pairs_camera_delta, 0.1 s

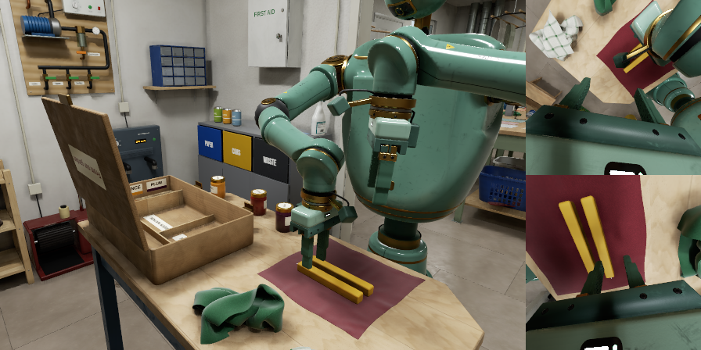R 108 175 707, -1 95 30, -73 20 -65, 36. L 193 23 568, -6 95 29, 20 -27 94, 79. Base. Camera 438, 1 -95 -30

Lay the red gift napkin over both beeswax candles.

R: position x=-13 y=+0 z=+1 | L: position x=+0 y=+39 z=+5 rotation rx=-0.3 ry=+7.5 rz=+1.3 grip=-5 | base forward=+0 left=+0 turn_left=+0.0
